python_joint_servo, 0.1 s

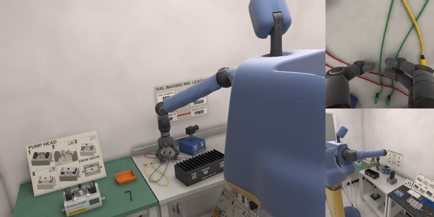R joints 86 16 -111 72 -68 3 97, 881 -54 12, 0 -1 -100, 64 77 0, 21, tips 0 -22 158, 15 21 160, -15 21 160. Torso joints 827. Base. Camera -505 833 860, 81 -52 -29, -56 -82 -11
arm.servo_j([1.507, 0.274, -1.942, 1.253, -1.186, 0.050, 1.700])
arm.gripper.move(0.021)
arm.move_thumb(0.000, -0.022, 0.158)
arm.move_index(0.015, 0.021, 0.160)
arm.move_middle(-0.015, 0.021, 0.160)
torso.move(0.827)
base.move(0.000, 0.000, 0.000)

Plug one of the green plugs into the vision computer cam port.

arm.servo_j([1.492, 0.270, -1.944, 1.239, -1.176, 0.043, 1.692])
arm.move_thumb(0.000, -0.023, 0.158)
